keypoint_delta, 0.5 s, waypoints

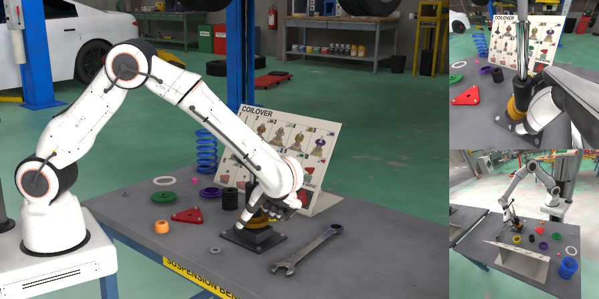R 70 607 1275, -43 83 35, 59 -3 81, 64, tips 25 7 177, 21 123 178, 9 62 106, -14 57 94, -30 55 85. Camera 1391, -1 31 95, 100 2 0

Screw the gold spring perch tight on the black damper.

R500500495501499505495500497t495501499i500500500m500500500r500500500l500500499
